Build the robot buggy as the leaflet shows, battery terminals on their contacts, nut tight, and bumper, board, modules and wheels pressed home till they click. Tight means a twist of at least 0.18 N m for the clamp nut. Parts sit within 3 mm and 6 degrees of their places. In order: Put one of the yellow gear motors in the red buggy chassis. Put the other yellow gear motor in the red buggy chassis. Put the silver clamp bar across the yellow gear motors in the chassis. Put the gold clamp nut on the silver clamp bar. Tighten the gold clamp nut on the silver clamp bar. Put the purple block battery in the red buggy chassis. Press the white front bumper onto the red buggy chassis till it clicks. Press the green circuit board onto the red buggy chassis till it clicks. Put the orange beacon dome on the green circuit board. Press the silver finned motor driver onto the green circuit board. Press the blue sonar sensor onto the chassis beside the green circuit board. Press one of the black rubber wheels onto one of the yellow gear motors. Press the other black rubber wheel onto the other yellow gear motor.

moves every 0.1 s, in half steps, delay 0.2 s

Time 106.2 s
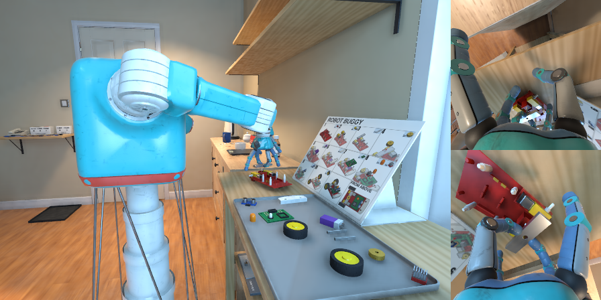C510 R538559484500600501463500593018t500483610i575500622m500515610r425500622e521503414 L546549522500600500585500553033t500523623i595500609m500477623r400500605e480492552

R498504499
R498506499
R498504499
R498502499
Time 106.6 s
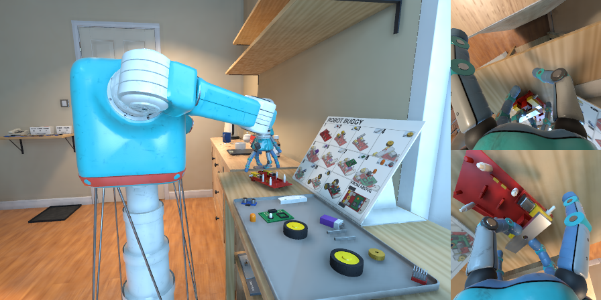C510 R538561484500600501461500592018t500483610i575500622m500515610r425500622e521504414 L546549522500600500585500553033t500523623i595500609m500477623r400500605e480492552

R498502499
hold
hold
hold
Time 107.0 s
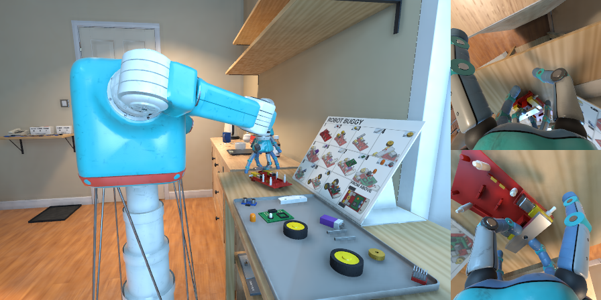C510 R538562484500600501461500592018t500483610i575500622m500515610r425500622e521504414 L546549522500600500585500553033t500523623i595500609m500477623r400500605e480492552

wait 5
R498498499
hold
R498500499
R498502499
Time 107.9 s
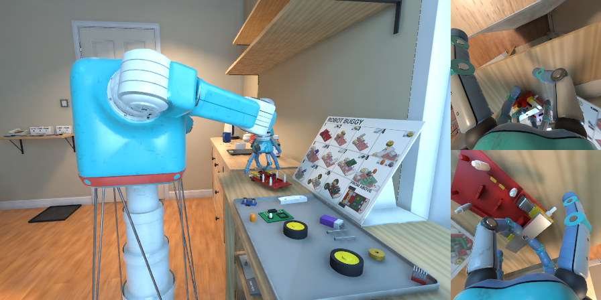C510 R538562484500600501461500592018t500483610i575500622m500515610r425500622e521504414 L546549522500600500585500553033t500523623i595500609m500477623r400500605e480492552

R498502499
R498502499
R498502499
R500502500
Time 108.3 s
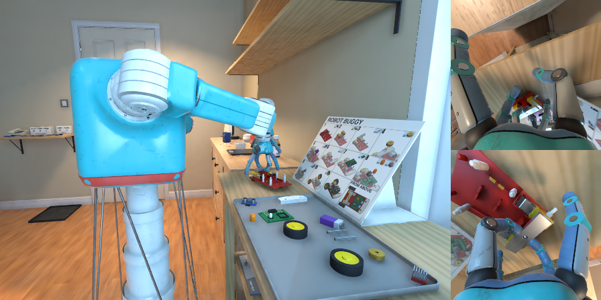C510 R538563484500600501461500592018t500483610i575500622m500515610r425500622e520505414 L546549522500600500585500553033t500523623i595500609m500477623r400500605e480492552

R498500499
hold
R498498499
hold
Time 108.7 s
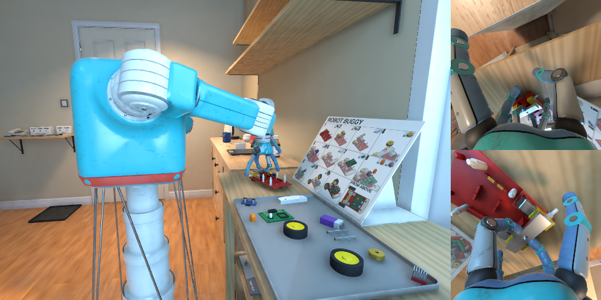C510 R538564484500600501461500592018t500483610i575500622m500515610r425500622e520505414 L546549522500600500585500553033t500523623i595500609m500477623r400500605e480492552

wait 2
Rt500504498m500495497
Rt500501500m500499500
Rt500498500m500501500
Rt500497500m500503500
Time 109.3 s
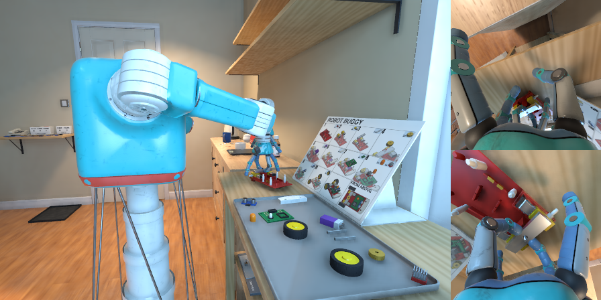C510 R538564484500600501461500592018t500483611i575500622m500515611r425500622e520505414 L546549522500600500585500553033t500523623i595500609m500477623r400500605e480492552

Rt500496499m500504499
Rt500494500i506500497m500507500r494500497
Rt500496500i513500493r488500494
Ri514500492m500505501r484500490
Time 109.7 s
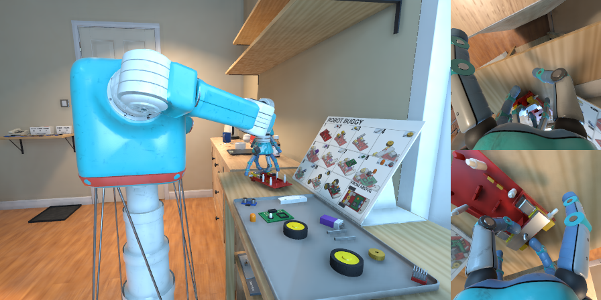C510 R538564484500600501461500592027t500479610i576500622m500519610r424500622e520505414 L546549522500600500585500553033t500523623i595500609m500477623r400500605e480492552

Ri511500493r486500491
Ri509500493r491500493
Ri507500494r493500494
hold
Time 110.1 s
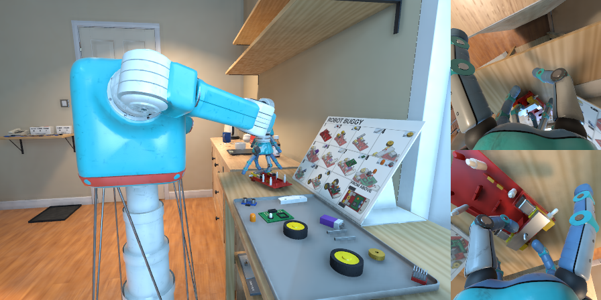C510 R538564484500600501461500592034t500477611i590500613m500523611r409500613e520505414 L546549522500600500585500553033t500523623i595500609m500477623r400500605e480492552

Ri503500498
Ri501500500r497500497
Ri501500500
Ri501500499
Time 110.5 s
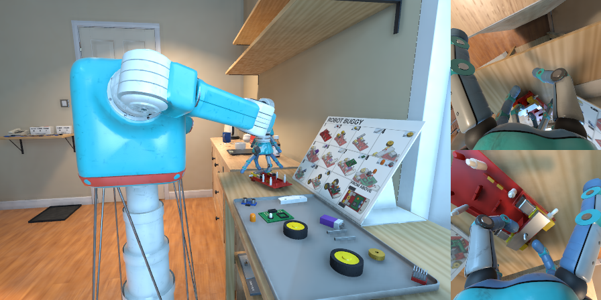C510 R538564484500600501461500592034t500477611i595500609m500524611r406500611e520505414 L546549522500600500585500553033t500523623i595500609m500477623r400500605e480492552

Rr497500497
hold
hold
R498492499i502500498
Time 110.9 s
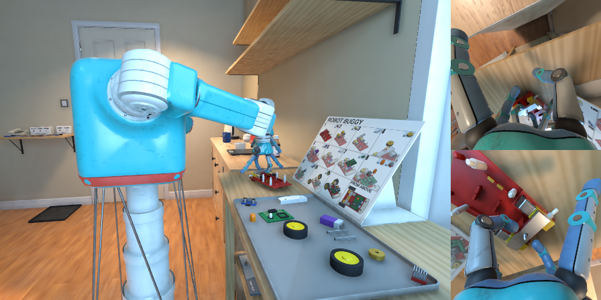C510 R538564484500600501461500592034t500477611i594500611m500524611r406500611e520505414 L546549522500600500585500553033t500523623i595500609m500477623r400500605e480492552

R498488499i502500498
R499482497i502500498
R499478497i502500498
R498476499i502500498
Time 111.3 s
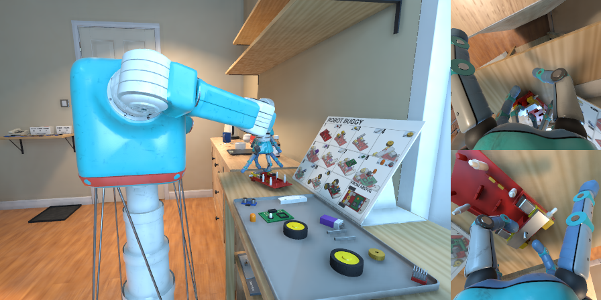C510 R538562484500600501461500592034t500477611i592500612m500524611r406500611e521504413 L546549522500600500585500553033t500523623i595500609m500477623r400500605e480492552

R497474501i502500498
R497472501i502500498
R498472499
R498476499e505482498
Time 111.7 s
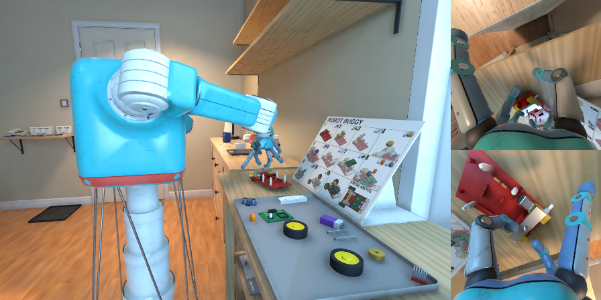C510 R538557484500600501461500592034t500477611i590500614m500524611r406500611e522502413 L546549522500600500585500553033t500523623i595500609m500477623r400500605e480492552

R498480499i504500497
R498486499
R498490499
Ri503500497
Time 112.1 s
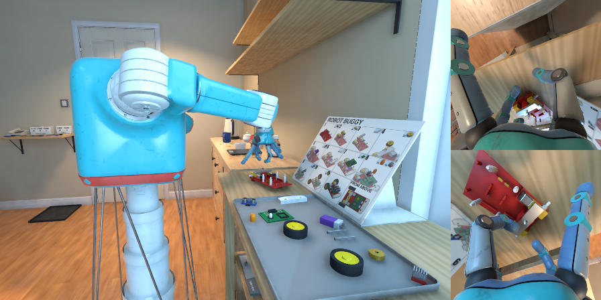C510 R538553484500600501461500592034t500477611i591500613m500524611r406500611e523499413 L545549522500600500585500553033t500523623i595500609m500477623r400500605e480492552

Ri503500497
Ri503500497
Ri502500498
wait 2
Rt500498503i502500499m500502502r498500498
Rt500488510i497500502m500512509r503500503
Rt500474514i489500507m500530514r512500508
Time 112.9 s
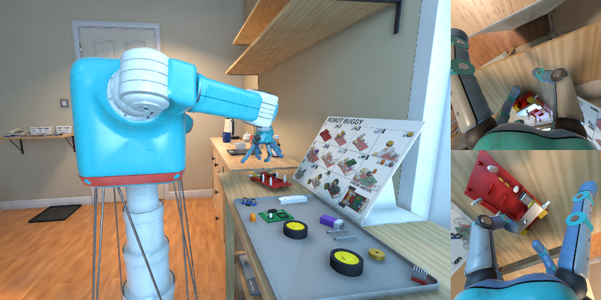C510 R538553484500600501461500592034t500477611i592500613m500524611r406500611e523499413 L546549522500600500585500553033t500523623i595500609m500477623r400500605e480492552

Rt500458510i483500510m500541511r518500511
Ri484500509m500538504r518500510
Rt500475499i489500505m500525498
hold
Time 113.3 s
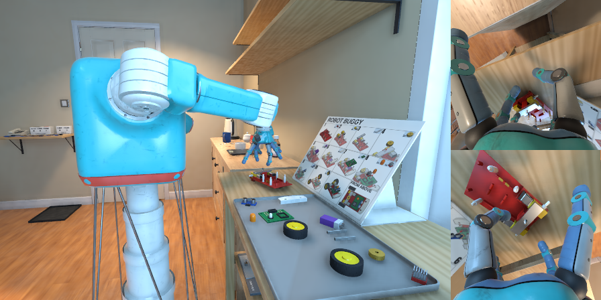C510 R538553484500600501461500592097t500445625i581500620m500555626r419500619e523499413 L546549522500600500585500553033t500523623i595500609m500477623r400500605e480492552

hold
Rt500498499
R500496491500498500500t500509499i492500500m500492500r509500500
R504494478t500512500i488500500m500488500r512500500
